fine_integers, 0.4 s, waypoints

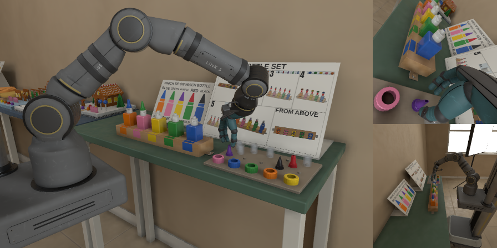R 487 -161 53, 0 1 -100, 36 93 1, 33, tips 13 17 105, 20 62 105, 5 62 105. Base. Camera -98 -661 329, 62 74 -28, 76 -65 -4
48665,-16120,5281,5687,30892,102,3288,1301,1662,10476,2043,6197,10525,544,6224,10494,0,0,0

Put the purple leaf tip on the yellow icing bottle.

48762,-16146,2741,5691,30893,-30,1040,1308,2626,10478,2044,5057,10529,542,4957,10494,4,-29,0
